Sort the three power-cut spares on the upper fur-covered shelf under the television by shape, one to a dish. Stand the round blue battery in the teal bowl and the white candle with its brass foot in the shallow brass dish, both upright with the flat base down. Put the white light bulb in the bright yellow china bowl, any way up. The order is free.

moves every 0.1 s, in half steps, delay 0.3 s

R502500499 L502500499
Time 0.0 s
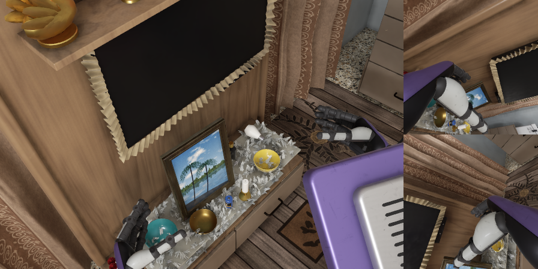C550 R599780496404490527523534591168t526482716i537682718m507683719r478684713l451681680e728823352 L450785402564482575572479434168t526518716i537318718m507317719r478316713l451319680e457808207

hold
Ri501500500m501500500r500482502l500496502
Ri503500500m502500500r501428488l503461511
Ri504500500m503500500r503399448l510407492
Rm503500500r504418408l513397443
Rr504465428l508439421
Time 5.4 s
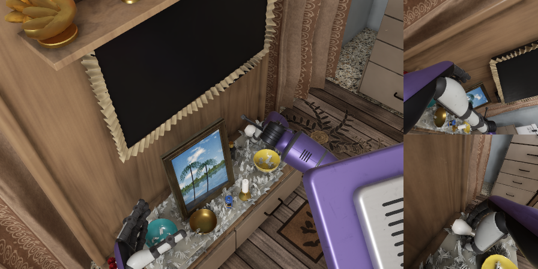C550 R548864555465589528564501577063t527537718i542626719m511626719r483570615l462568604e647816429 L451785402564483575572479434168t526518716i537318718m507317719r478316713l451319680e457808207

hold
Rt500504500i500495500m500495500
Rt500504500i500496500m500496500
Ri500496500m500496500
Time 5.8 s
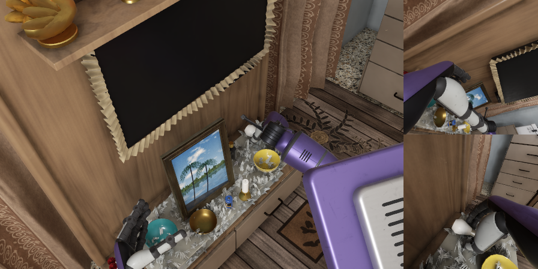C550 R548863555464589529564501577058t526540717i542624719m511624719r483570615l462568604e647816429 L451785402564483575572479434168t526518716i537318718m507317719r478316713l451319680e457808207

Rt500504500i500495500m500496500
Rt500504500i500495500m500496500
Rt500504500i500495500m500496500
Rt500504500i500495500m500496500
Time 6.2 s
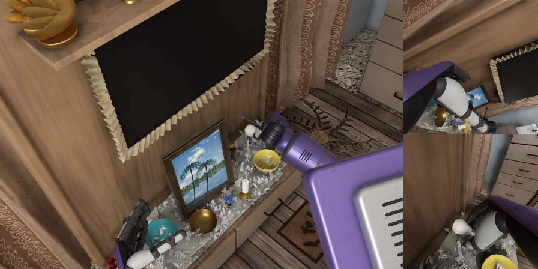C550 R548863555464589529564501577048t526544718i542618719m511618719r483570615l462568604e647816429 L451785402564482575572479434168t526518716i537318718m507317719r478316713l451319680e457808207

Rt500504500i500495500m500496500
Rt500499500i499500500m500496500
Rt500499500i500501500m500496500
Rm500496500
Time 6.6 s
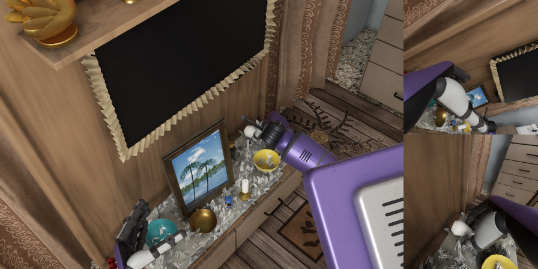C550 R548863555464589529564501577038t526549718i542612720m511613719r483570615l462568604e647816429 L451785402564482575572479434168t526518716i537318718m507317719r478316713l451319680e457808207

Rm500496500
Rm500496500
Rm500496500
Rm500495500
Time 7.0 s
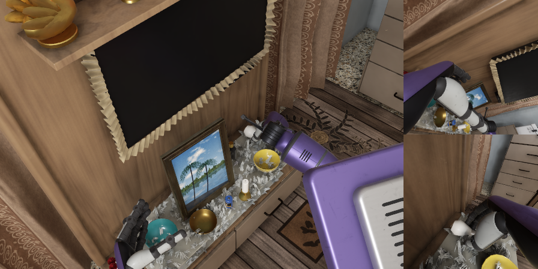C550 R548863555464589529564501577036t526548718i542613720m511608719r483570615l462568604e647816429 L451785402564483575572479434168t526518716i537318718m507317719r478316713l451319680e457808207

Rm500495500
Rm500495500
Rt500503500i500499500m501500500
Rt500507499i500497499m500500499r500501499l501500499
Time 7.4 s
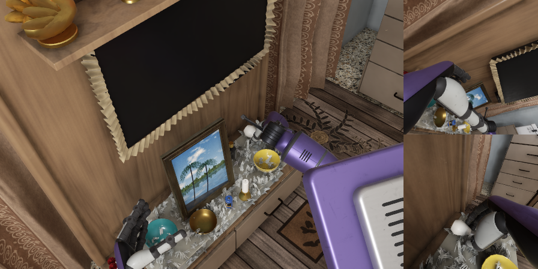C550 R548863555464589529564501577034t526548718i542613720m511602719r483570615l462568604e647816429 L451785402564482575572479434168t526518716i537318718m507317719r478316713l451319680e457808207

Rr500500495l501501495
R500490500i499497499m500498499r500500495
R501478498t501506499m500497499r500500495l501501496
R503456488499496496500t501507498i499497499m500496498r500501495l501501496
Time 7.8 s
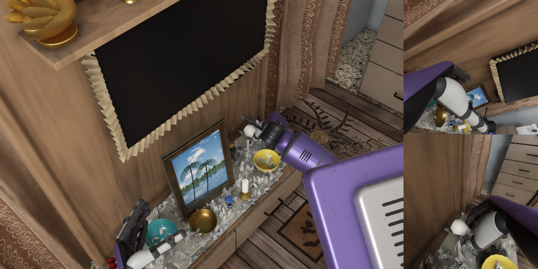C550 R548863555464589529564501577031t526550718i542612719m511602719r483570615l463568604e647816429 L451785402564482575572479434168t526518716i537318718m507317719r478316713l451319680e457808207

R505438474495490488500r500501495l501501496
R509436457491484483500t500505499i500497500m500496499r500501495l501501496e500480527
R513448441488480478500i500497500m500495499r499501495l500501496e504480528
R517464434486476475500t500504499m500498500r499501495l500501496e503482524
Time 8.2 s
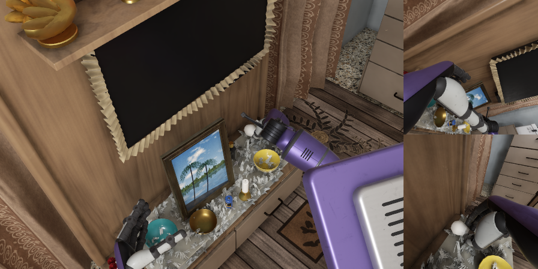C550 R549857553466590528562499578024t527554717i541610718m511600718r483571607l463570597e647816429 L451785402564482575572479433168t526518716i537318718m507317719r478316713l451319680e457808207

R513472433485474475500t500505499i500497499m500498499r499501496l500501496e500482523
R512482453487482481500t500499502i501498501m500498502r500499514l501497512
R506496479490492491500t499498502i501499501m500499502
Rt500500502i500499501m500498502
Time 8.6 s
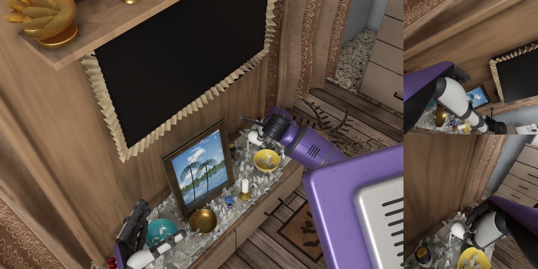C550 R552846539478596517549496587016t527559716i541606718m511596717r483571601l462572592e651814433 L451785402564482575572479433168t526518716i537318718m507317719r478316713l451319680e457808207

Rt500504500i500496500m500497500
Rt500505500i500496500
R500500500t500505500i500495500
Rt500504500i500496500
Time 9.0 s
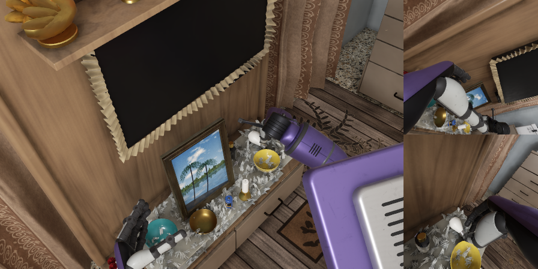C550 R553845534483598512544497590014t526559718i541604719m511594720r483570616l463569604e652812435 L451785402564482575572479434168t526518716i537318718m507317719r478316713l451319680e457808207

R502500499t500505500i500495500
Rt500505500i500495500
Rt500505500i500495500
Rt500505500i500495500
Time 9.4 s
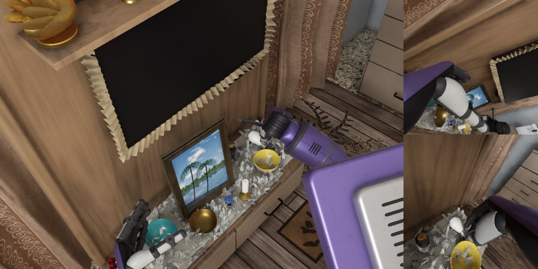C550 R553844535483598511544497590003t527565718i542598719m511591719r483570616l463569604e652812435 L451785402564483575572479434168t526518716i537318718m507317719r478316713l451319680e456808207

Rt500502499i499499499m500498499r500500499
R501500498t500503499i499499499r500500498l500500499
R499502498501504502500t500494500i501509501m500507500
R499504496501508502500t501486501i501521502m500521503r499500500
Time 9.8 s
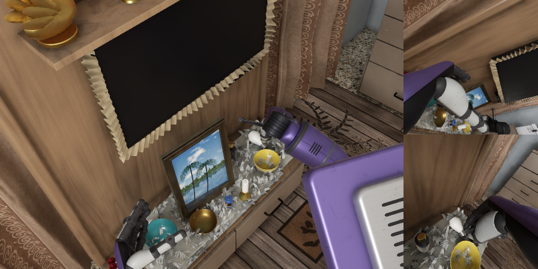C550 R553844534483598511544497590000t527571718i542592720m511591719r483570616l463569604e652812435 L451785402564483575572479434168t526518716i537318718m507317719r478316713l451319680e457808207

R498508491503516505500t501475501i500527502m500527501r500500501l501500501
R497508489506522508500t499473501i499517500m500517499
R497512489506526508500t499480500i500513499m500515499r500500501
R497512489505530510500t499491499
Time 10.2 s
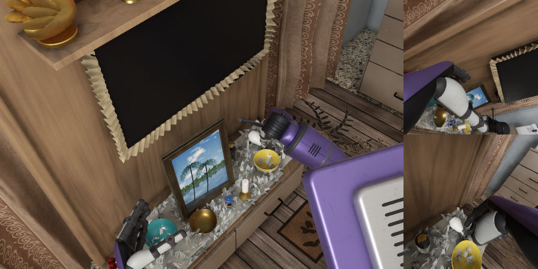C550 R553845534482598513548497588019t527562718i542608720m511606720r482570614l463569603e651813434 L451785402564483575572479434168t526518716i537318718m507317719r478316713l451319680e456808207

R496512486506528508500t500497499
R495510488504524507500
R498510491503520505500
R498508493503514503500
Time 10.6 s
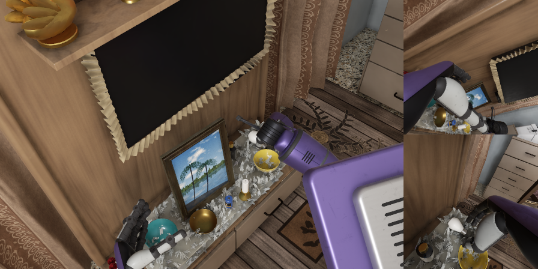C550 R552847532477595521565499576060t526539718i542625720m511625720r482570616l463569604e646816429 L451785402564483575572479434168t526518716i537318718m507317719r478316713l451319680e456808207

R499504496502508501500
R499502496500504500500
R501502498500504500500
R501502498e489492507
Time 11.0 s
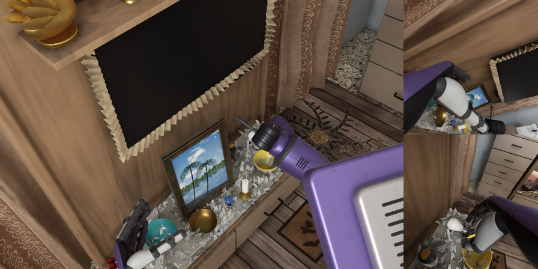C550 R551848531477593527575500566062t526538717i542626720m511626720r482570616l463569604e640818424 L451785402564483575572479434168t526518716i537318718m507317719r478316713l451319680e456808207

hold
hold
R500500500499500502500
hold
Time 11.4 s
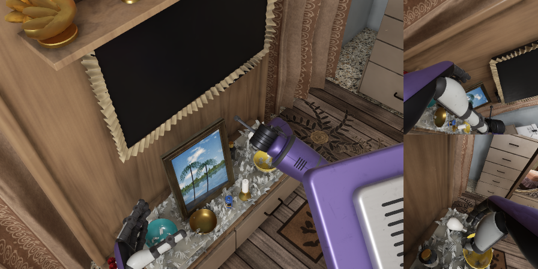C550 R551849531477593528576499565062t526538717i542626720m511626720r482570616l463569604e639818424 L451785402564483575572479434168t526518716i537318718m507317719r478316713l451319680e456808207

hold
R500506506
R501516517
R499528533
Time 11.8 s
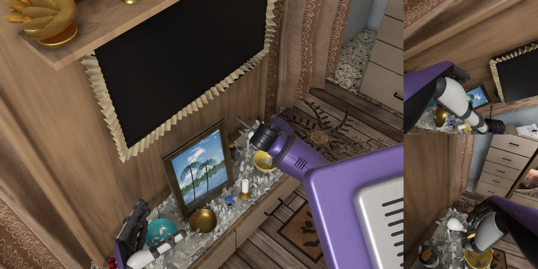C550 R551849531477593527576500564062t526538717i542626720m511626720r482570616l463569604e639818424 L451785402564483575572479434168t526518716i537318718m507317719r478316713l451319680e457808207

R498538543
R497542539
R498540529501498502500
R499532518
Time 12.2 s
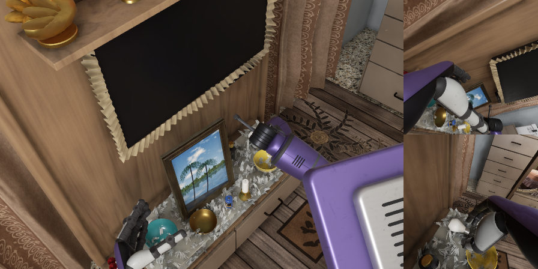C550 R551853536477594527577500564062t526538717i542626720m511626720r482570616l463569604e638817425 L451785402564483575572479434168t526518716i537318718m507317719r478316713l451319680e456808207

R502524513
R502516507
R501510502
R500506500
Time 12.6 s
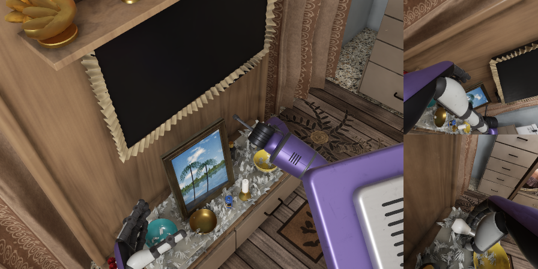C550 R550862543477594526576501565062t526538717i542626720m511626720r482570616l463569604e637815427 L451785402564483575572479434168t526518716i537318718m507317719r478316713l451319680e456808207

hold
hold
hold
Rt500506501i500494500m500494500
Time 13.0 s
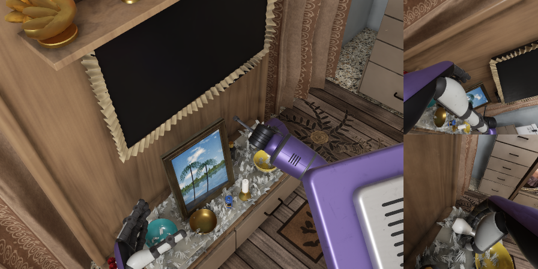C550 R550864543476593527576501565062t526538717i542626720m511626720r482570616l463569604e637816426 L451785402564483575572479434168t526518716i537318718m507317719r478316713l451319680e456808207

hold
Rt500506500i500494500m500494500
Rt500506500i500494500m500494500
Rt500505500i500494500m500494500
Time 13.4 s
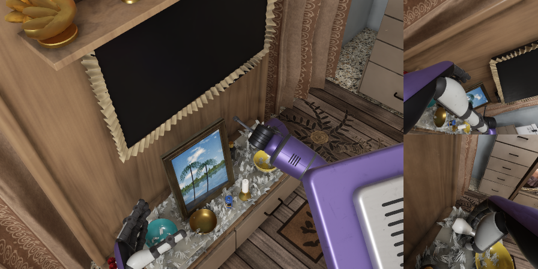C550 R550864543476593527576501565055t526541718i542622720m511622720r482570616l463569604e637816426 L451785402564483575572479434168t526518716i537318718m507317719r478316713l451319680e457808207

Rt500505500i500493500m500494500
Rt500505500i500493500m500494500
Rt500501500i500498500m500494500
Rm500494499
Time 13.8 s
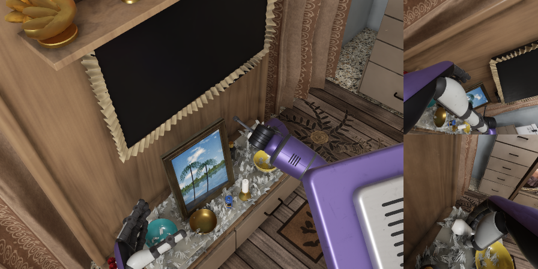C550 R550864543476593527576501565040t527548718i542615720m511614720r482570616l463569604e637816426 L451785402564482575572479434168t526518716i537318718m507317719r478316713l451319680e457808207

Ri499500499m500494500
Rt500501499m500495500
Rt500506498i499496499m500500499
Rt500510498i500494499m500500499r500501497l500500497
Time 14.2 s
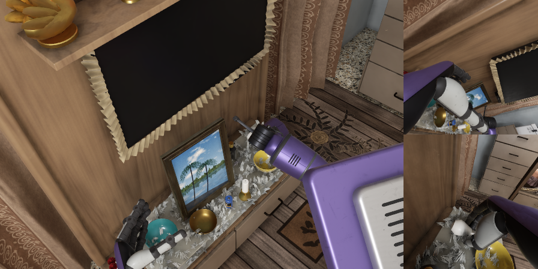C550 R550863543476593527576501565035t526548718i542613720m511607719r482570616l463569604e637816426 L451785402564482575572479434168t526518716i537318718m507317719r478316713l451319680e457808207

Rt501513498i499492499m500499499r500500495l501500495
R502494501m500496498r500500495l501501495
R502480499i499492498r500500495l501501496e490488514
R503462497499496498500r500501495l501501496e494484519
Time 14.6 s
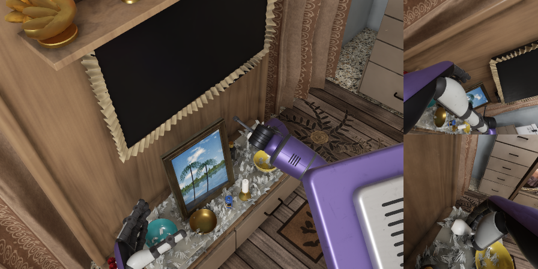C550 R550864543476593527576501565032t526551717i542612720m511606719r482571614l463569603e637816426 L451785402564482575572479434168t526518716i537318718m507317719r478316713l451319680e457808207

R506446493496488493500r500501495l501501496e497480524
R510442486493480488500r500501495l500501496e505480526
R519452478492474483500r500501495l500501496e515482527
R523464471491472481500m499497499r500501495l500501496e522486525
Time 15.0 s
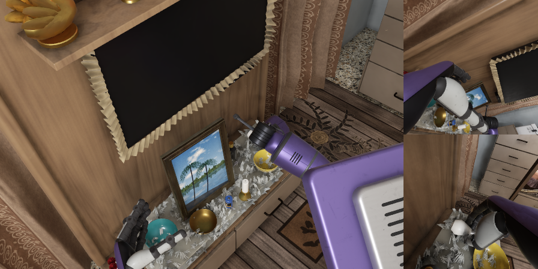C550 R550858543477594526574500567031t526551718i542611720m511605718r483571607l463570596e638815428 L451785402564482575572479433168t526518716i537318718m507317719r478316713l451319680e457808207

R526474470489472482500
R524480469489472482500r499502497l500502497
R524482469489470482500
R521482464489470482500
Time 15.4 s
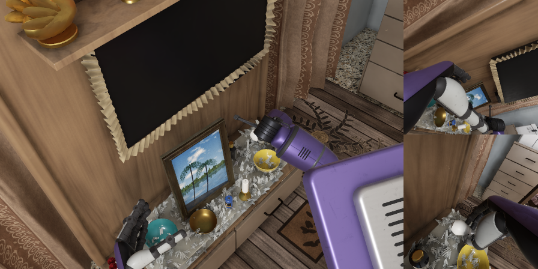C550 R555848537485597518560494580031t526551718i542611720m511605719r483572601l462572591e644813432 L451785402564482575572479433168t526518716i537318718m507317719r478316713l451319680e457808207

R517482463489472482500r499503499
R511482462489472480500
R504482459489472480500
R496480457489472482500
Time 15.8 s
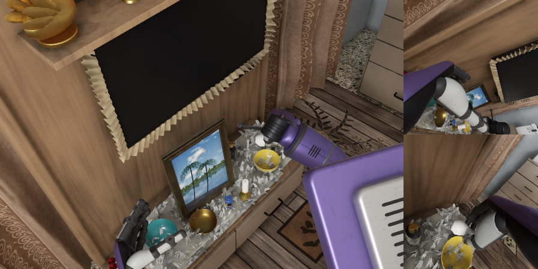C550 R560844529496600509540493592031t526551718i542611720m511606719r482573598l462573589e652812436 L451785402564482575572479433168t526518716i537318718m507317719r478316713l451319680e457808207

R490482455488474484500e485478523
R487488459488476484500
R487496465491482487500
R490504476494488492500
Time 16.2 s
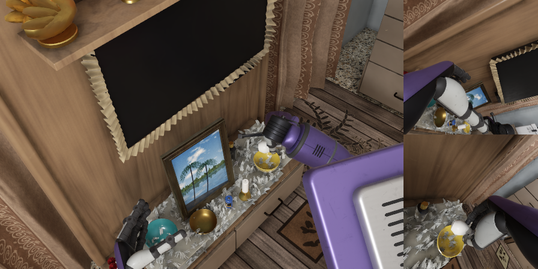C550 R561840520509599503518495598031t526551718i542611720m511606719r482575598l461573589e656809439 L451785402564482575572479433168t526518716i537318718m507317719r478316713l451319680e457808207

R495510488495492496500
R501512498
hold
R501502498
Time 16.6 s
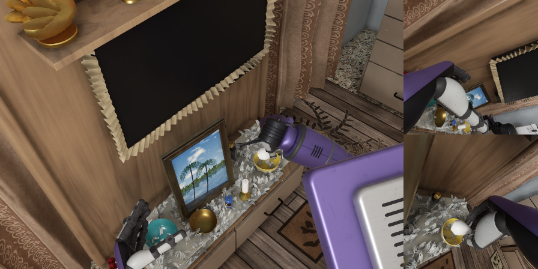C550 R559840513518598501506498600031t526551718i542611720m511606719r482575598l461573589e654807441 L451785402564482575572479434168t526518716i537318718m507317719r478316713l451319680e457808207

hold
hold
hold
hold
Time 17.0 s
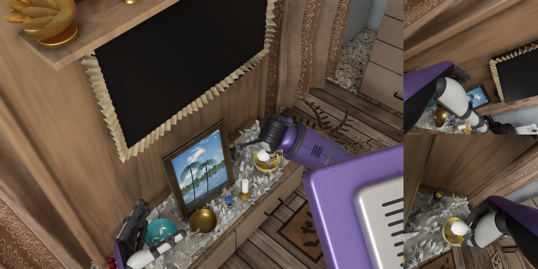C550 R559841513518598500505500600031t526551718i542611720m511606719r482575598l461573589e654807441 L451785402564482575572479434168t526518716i537318718m507317719r478316713l451319680e457808207

R502514499
R502530499
R502544499499500502500t503511497
R501544498
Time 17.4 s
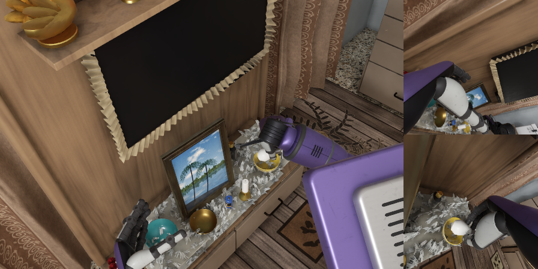C550 R559841513518598500505499600031t526551718i542611720m511606719r482575598l461573589e654807441 L451785402564482575572479434168t526518716i537318718m507317719r478316713l451319680e457808207

R501538498
R501530498
R501518498
R501510498
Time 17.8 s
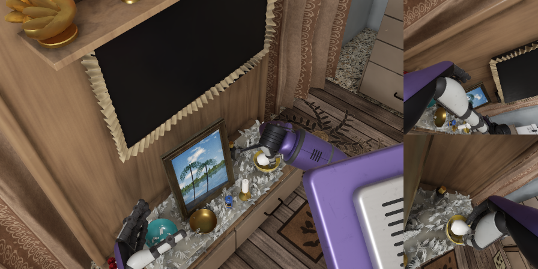C550 R559851513518598499505501600031t526551718i542612720m511605719r482575598l461573589e656809438 L451785402564483575572479434168t526518716i537318718m507317719r478316713l451319680e456808207

hold
R502504499
hold
hold
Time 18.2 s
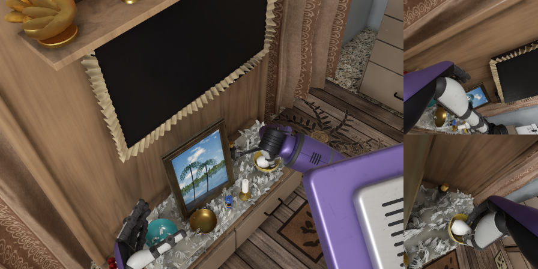C550 R559854513518598499505500600031t526551718i542612720m511605719r482575598l461573589e656811437 L451785402564483575572479434168t526518716i537318718m507317719r478316713l451319680e456808207

R500500500
hold
Rt502508498i499494498m500498499
Rt501503500i500498500m500499500l500500501
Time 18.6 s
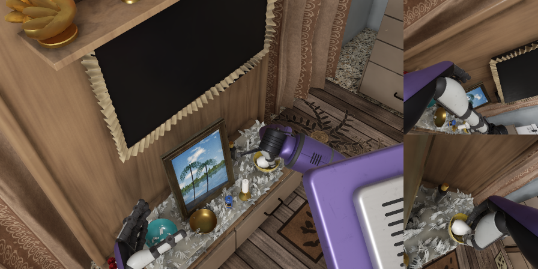C550 R559855513517598499505500600031t526551718i542612720m511605719r482575598l461573589e657811437 L451785402564482575572479434168t526518716i537318718m507317719r478316713l451319680e457808207

Rt500499500i500501500m500501500l500500501
Rt500498500i500502500m500502500l501500500
Rt500497500i500503500m500504500l501500500
Rt500496500i500504500m500505500
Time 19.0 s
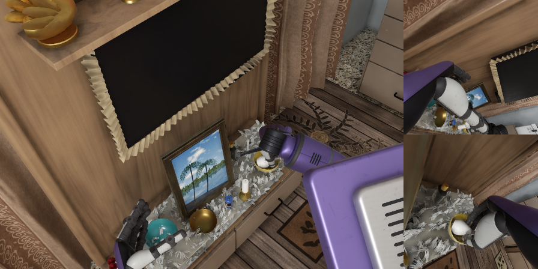C550 R559855513518598499505500600033t526550718i542612720m511606719r482575598l461573589e657811437 L451785402564482575572479434168t526518716i537318718m507317719r478316713l451319680e457808207

Ri500505500m500509501r501496505l501497506
Ri500503500r500498505l500499506
Ri500501499m500505500r501497511l500498506
Rl502496506
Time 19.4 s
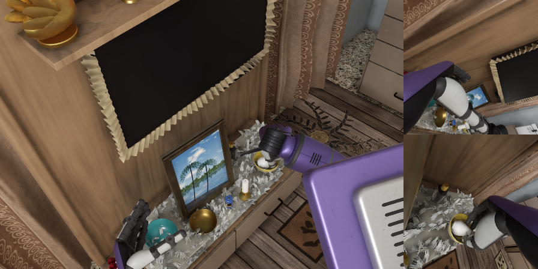C550 R559855513517598499505500600040t526547718i542616720m511611719r482575598l461573589e657811437 L451785402564482575572479434168t526518716i537318718m507317719r478316713l451319680e457808207

Rr500500506l502496506
Rr499500504l502498505
Rr499500504l501500503
Rl501501503
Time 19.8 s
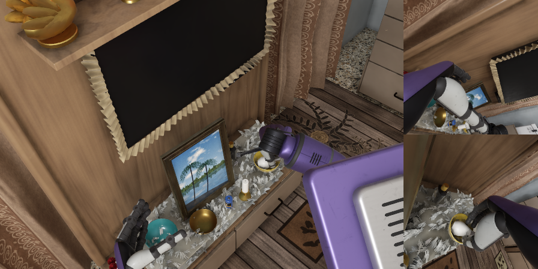C550 R559855513517598499505500600045t526546718i542618719m511617719r483571610l462568599e657811437 L451785402564482575572479434168t526518716i537318718m507317719r478316713l451319680e457808207

Rr500499502l500501502
hold
hold
R502488499t500497500i499501500m500502500 L512500489
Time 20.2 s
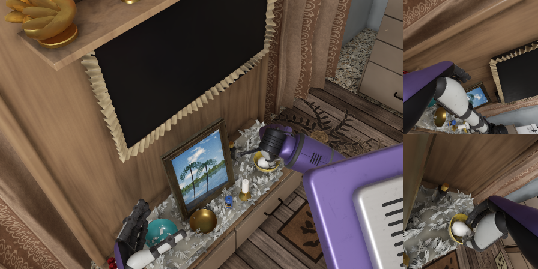C550 R559855513517598499505500600045t526546718i542618719m511617719r482571614l463568604e657811437 L451785402564482575572479434168t526518716i537318718m507317719r478316713l451319680e457808207

R501472498 L524500476
R499446496501500504500t500499500i500501500e484482518 L542500456
R495428488500502508500 L556500444
R488428471501504519500 L556500446
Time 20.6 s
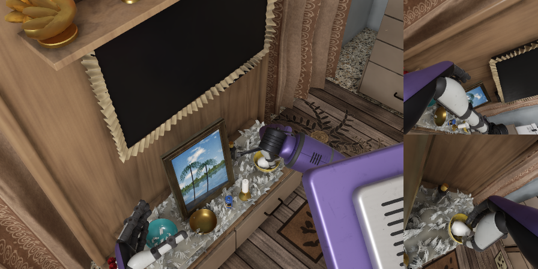C550 R559853513517598499505500600048t526545718i541618719m511619719r482570615l462568604e657811437 L452785401564483575572479434168t526518716i537318718m507317719r478316713l451319680e457808206

R477442451500504527500 L545500459
R473466442502506530500 L532500476
R472478440502506530500 L524496488e515518506
R471486437501506532500 L516498496e513518514
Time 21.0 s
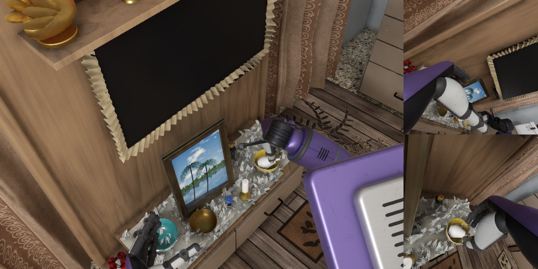C550 R556838509506600501507499600049t526544718i542619719m511619719r482570615l462568604e657810438 L462785389563483576573479435168t526519716i537318718m507317719r478316713l451319680e454801192

R469490437501506532500 L511496499
R469496437502506530500e504534451
R471498442500504527500
R474498448500502523500 L500500500
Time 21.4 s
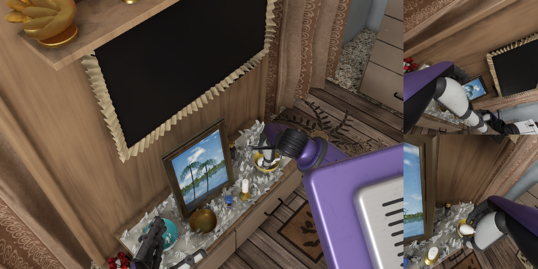C550 R548833496481598504512499599049t526544718i542619719m511619719r482570615l462568604e661818428 L466785386564483575572479434168t526519716i537318718m507317719r478316713l451319680e455799188

R479498458499502516500
R486500471499502510500
R491502481498500506500
R495500490
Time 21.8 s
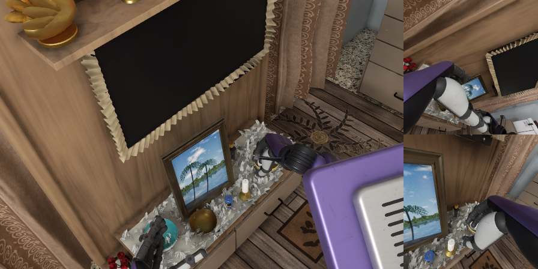C550 R540831484463593506515499599049t526544718i542619719m511619719r482570615l462568604e665825416 L466785386564482575572479434168t526519716i537318718m507317719r478316713l451319680e455800188

R499500498499500502500
hold
hold
R501500498
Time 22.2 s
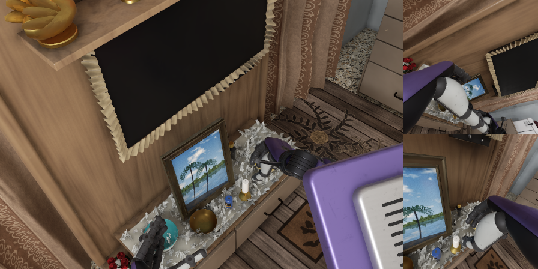C550 R538831481459591506516500599049t526544718i542619719m511619719r482570615l462568604e664828412 L466785386564482575572479434168t526519716i537318718m507317719r478316713l451319680e456800188

L502500499
hold
hold
hold
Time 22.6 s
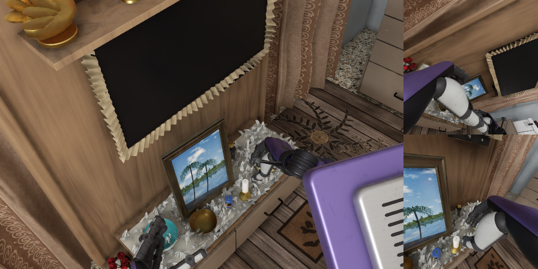C550 R538831481459591506516500599049t526544718i542619719m511619719r482570615l462568604e665828412 L466785386564482575572479434168t526519716i537318718m507317719r478316713l451319680e456800188

L502500499
hold
hold
hold
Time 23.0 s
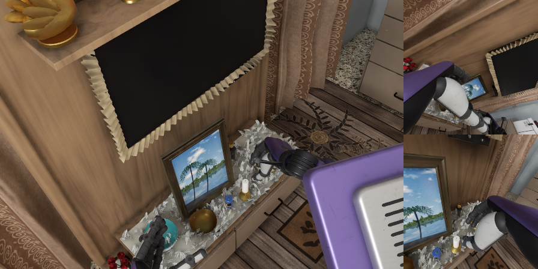C550 R538831481459591506516500599049t526544718i542619719m511619719r482570615l462568604e664828412 L466785386564482575572479434168t526519716i537318718m507317719r478316713l451319680e455800188

R492510493
R479522486
R466542480e476504491
R461552476
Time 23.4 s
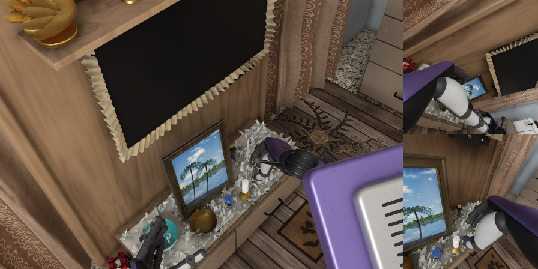C550 R538831481459591506516500599049t526544718i542619719m511619719r482570615l462568604e664828412 L466785386564482575572479434168t526519716i537318718m507317719r478316713l451319680e455800188

R470552481 L502500499
R481542486
R490530491
R496520493
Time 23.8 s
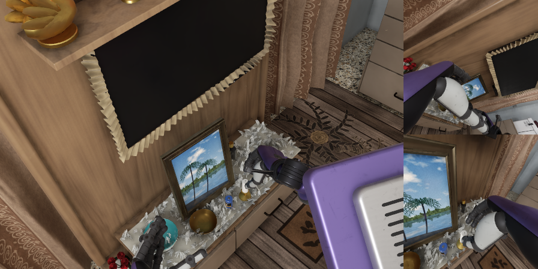C550 R530840477459591506516500599049t526544718i542619719m511619719r482570615l462568604e661829409 L466785386564483575572479434168t526519716i537318718m507317719r478316713l451319680e455800188

R499510496
R501504498
hold
hold
